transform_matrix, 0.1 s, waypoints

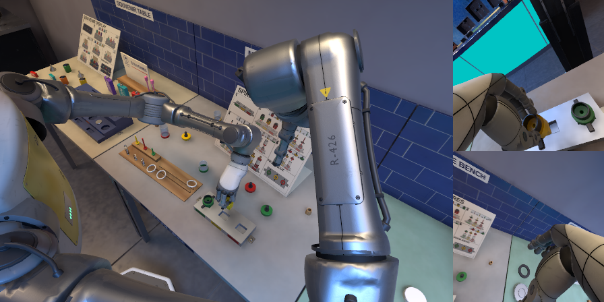R 600 -207 500, 0 0 -100, 100 0 0, 104, tips 9 -10 133, 25 112 135, 7 113 135, -11 113 131. L 537 -19 119, 1 -3 -100, 85 53 -1, 24, tips 15 -28 134, 26 -67 135, 7 -69 135, -11 -47 60. Base. Camera 274 -473 892, 35 60 -72, 87 -49 1
right matrix: 0.000 1.000 -0.002 0.600 1.000 0.000 0.000 -0.207 0.000 -0.002 -1.000 0.500; gripper: 0.104; thumb: 0.009 -0.010 0.133; index: 0.025 0.112 0.135; middle: 0.007 0.113 0.135; ring: -0.011 0.113 0.131
left matrix: -0.533 0.846 0.007 0.537 0.846 0.533 -0.029 -0.019 -0.029 -0.009 -1.000 0.119; gripper: 0.024; thumb: 0.015 -0.028 0.134; index: 0.026 -0.067 0.135; middle: 0.007 -0.069 0.135; ring: -0.011 -0.047 0.060
base: 0.000 0.000 0.000

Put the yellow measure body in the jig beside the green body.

right matrix: 0.000 1.000 -0.001 0.600 1.000 0.000 0.000 -0.207 0.000 -0.001 -1.000 0.500
left matrix: -0.411 0.912 0.002 0.523 0.911 0.411 -0.028 -0.023 -0.027 -0.010 -1.000 0.089; gripper: 0.009; thumb: 0.015 -0.054 0.126; index: 0.024 -0.056 0.131; middle: 0.006 -0.055 0.129
